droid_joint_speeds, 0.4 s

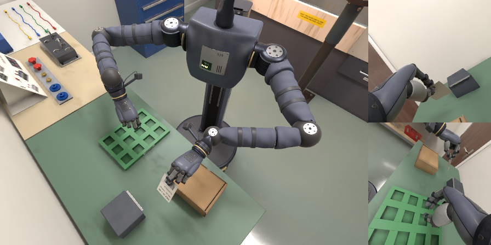R joints 78 66 -76 116 92 -63 -9, 474 -215 136, -4 -7 -100, 54 84 -8, 16, tips 15 31 124, 24 62 126, 6 62 125, -10 41 67, -21 39 60. L joints 81 39 -96 109 -4 -53 93, 647 56 172, 65 -21 -73, -70 21 -68, 0, tips 15 -39 124, 23 -49 125, 8 -50 125, -10 -42 57, -22 -42 52. Torso joints 698. Base. Camera 849 200 896, -51 -24 -82, -43 90 1

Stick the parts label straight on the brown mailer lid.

[-0.01, 0.00, 0.00, 0.00, 0.00, 0.01, -0.01, 0.83, 0.000, 0.000, 0.000, 0.000, 0.000, 0.000, 0.000, 0.000, 0.000, 0.000, 0.000, 0.000, 0.000, 0.000, 0.000, -0.08, 0.58, -0.06, 0.59, -0.18, -0.11, 0.07, 1.00, 0.000, 0.000, 0.000, 0.000, 0.000, 0.000, 0.000, 0.000, 0.000, 0.000, 0.000, 0.000, 0.000, 0.000, 0.000, 0.005, 0.000, 0.000, 0.000]
